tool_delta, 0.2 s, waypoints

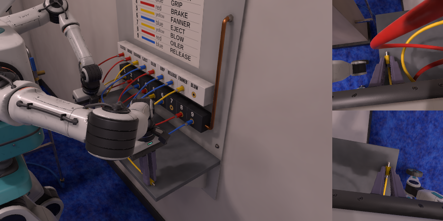R -48 672 655, 7 99 -8, -78 0 -62, 14. L -343 668 1046, -26 91 33, 78 0 62, 14. Camera 687, 0 53 85, 100 -1 0

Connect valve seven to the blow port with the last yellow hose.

R501502484500500499486 L500497482500500500486
